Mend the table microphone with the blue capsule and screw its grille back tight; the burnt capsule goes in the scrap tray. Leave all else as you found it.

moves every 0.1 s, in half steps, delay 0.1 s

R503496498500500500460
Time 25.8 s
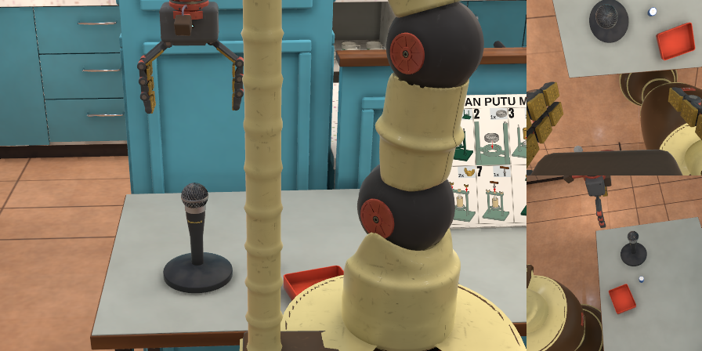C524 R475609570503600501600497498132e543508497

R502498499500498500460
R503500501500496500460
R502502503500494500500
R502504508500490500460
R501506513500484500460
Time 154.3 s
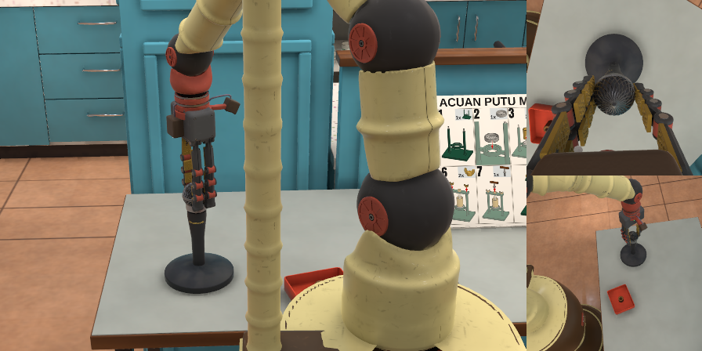C524 R472662595498600503468497595050e520527531

R499496498501596502500
R499496498501596502500
R499496498500596500500
R500498500500596500500
R502498499501596502500
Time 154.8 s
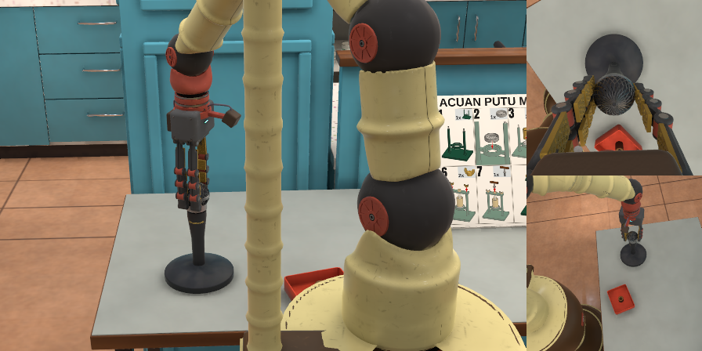C524 R472662596500600503544497590050e520527531

R502498499501596502500
R502498499501596502500
R502498499500596500500
R502498499500596500500
R502498499501596502500
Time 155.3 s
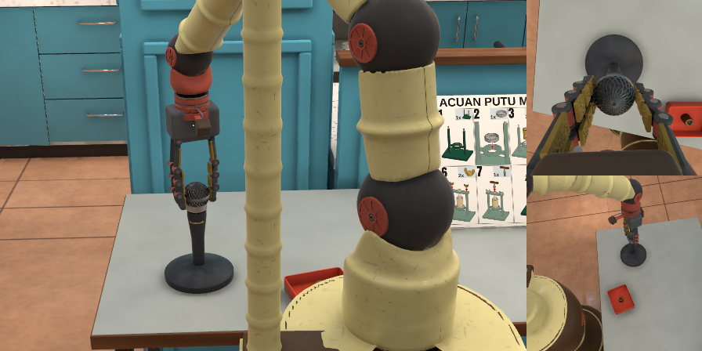C524 R472662596503600502597497525050e520527531

R502498499501596502500
R502498499501596502500
R502498499501596502500
R502498499501596502500
R502498499501596502500
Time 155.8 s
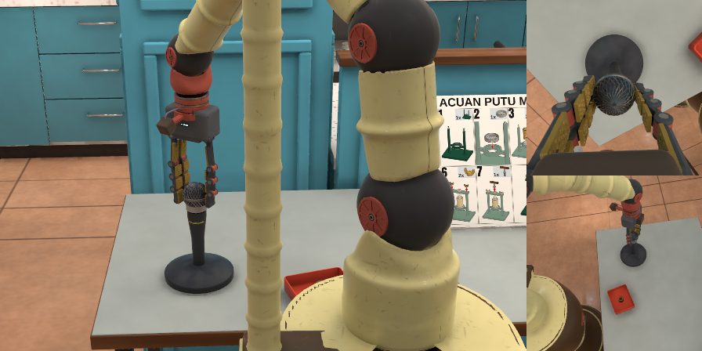C524 R472662596503600499576497435050e520527531

R502498499501596502500
R502498499501592502500
R501498497500588500500
R501498497500580500500
R501498497500570500500
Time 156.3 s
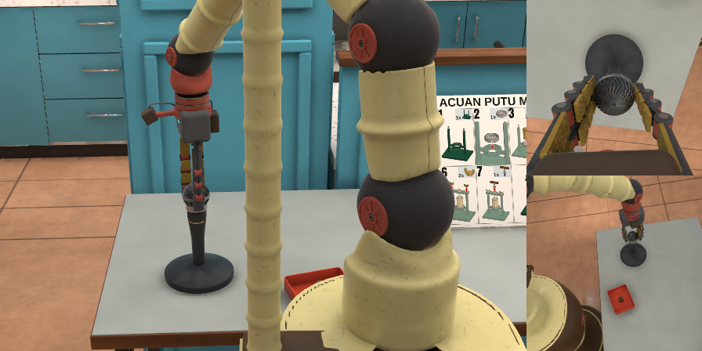C524 R473662596502600497506497400050e520527531

R502498499501560502500
R502498499501550502500
R502498499500540500500
R502498499500532500500
R502498499500522500500
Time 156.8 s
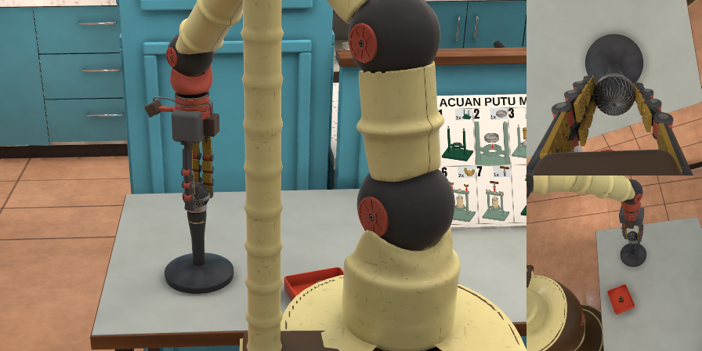C524 R473662596500600497464497407050e520527531

R502498499500514500500
hold
hold
R502496499500500500500
hold
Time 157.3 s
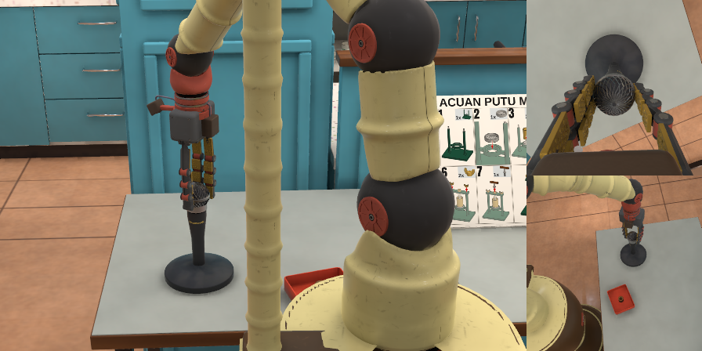C524 R473662596500600496457497410050e520527531

hold
hold
R502496499500498500516
hold
hold
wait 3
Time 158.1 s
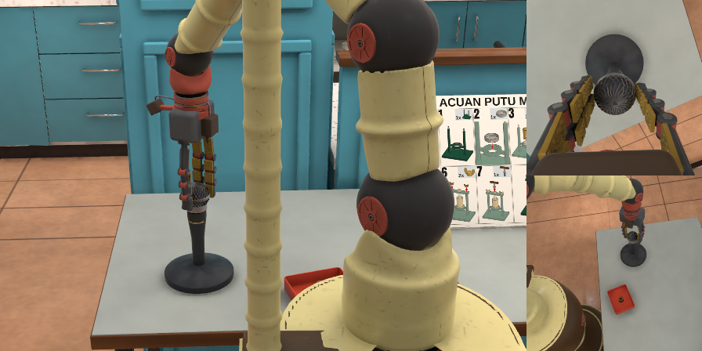C524 R473662596501600496458497409064e520527531

hold
hold
hold
R503498496501494502500
R503498496501488502500
R503496498503476501500
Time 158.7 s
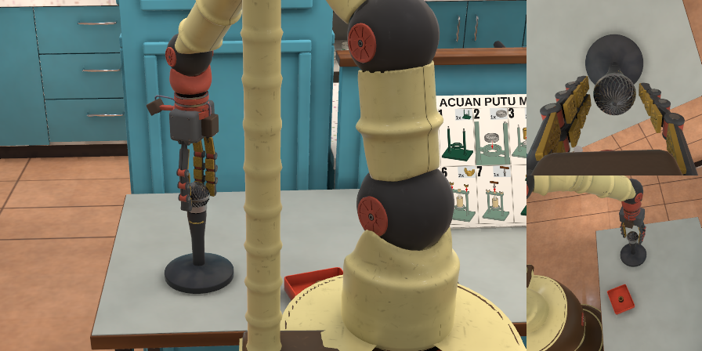C524 R473662596500600497460497408066e520527531

R502496499502464499500
R502498499500450500500
R502498499500438500500
R502496499500424500500
R501496497500414500500
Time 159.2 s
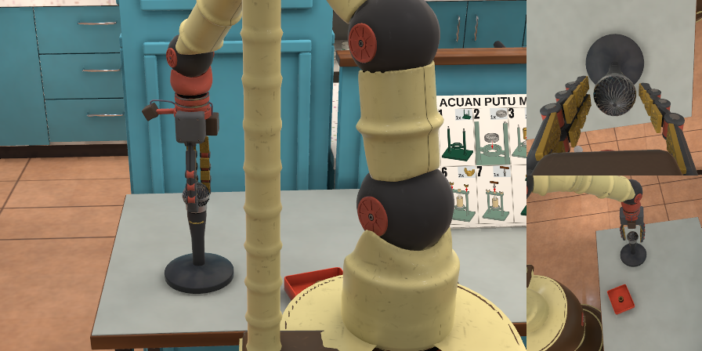C524 R473662597501600498502498400066e520527531

R501496497500402500500
R502496499500392500500
R503494498500388500500
R503496498500388500500
R503496496502388499500
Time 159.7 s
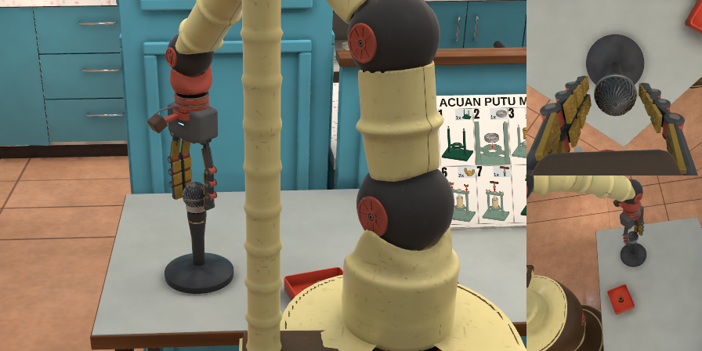C524 R472662597503600500581497442066e520527531

R501496497502388499500
R501496497500386500500
R502498499500386500500
R503498498500388500500
R503496498502388499500
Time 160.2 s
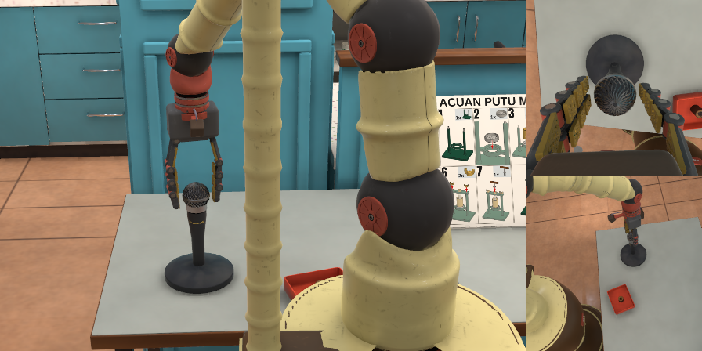C524 R471662596502600503592497539066e520527531

R501496497502388499500
R501496497500386500500
R502498499499386498500
R503498501500388500500
R502498499500388500500
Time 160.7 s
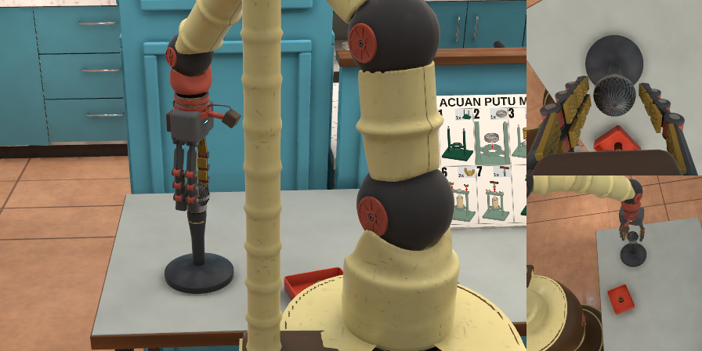C524 R471662596499600503515497599066e520527531

R503496496500388500500
R503494496502388499500
R503494496503390501500
R503496496500396500500
R503498498500404500500
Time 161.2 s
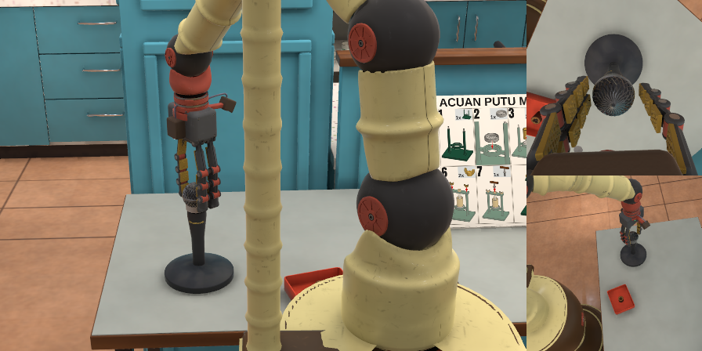C524 R472662595497600502425496566066e520527531

R502498499500416500500
R502496499500430500500
R502496499500444500500
R502496499500456500500
R503496498500470500500
